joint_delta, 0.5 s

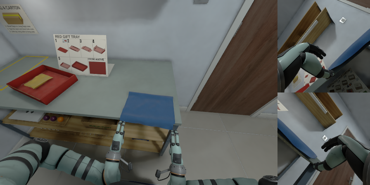R joints 39 38 -96 110 -32 -129 154, 393 -110 780, 93 0 -37, 37 0 93, 48, tips 12 9 105, 18 70 106, 4 69 105. L joints 41 44 -96 116 -28 -128 154, 402 138 791, 91 1 -42, -42 0 -91, 48, tips 13 -9 105, 18 -70 105, 3 -70 105. Torso joints 193. Base. Head 8 36. Camera 176 12 1313, 68 11 -73, 14 -99 -3

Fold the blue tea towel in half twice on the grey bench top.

R511493507488506513496501t500500500i500500500m500500500 L499508519490487535490501t500500500i500500500m500500500 T499 B500500500
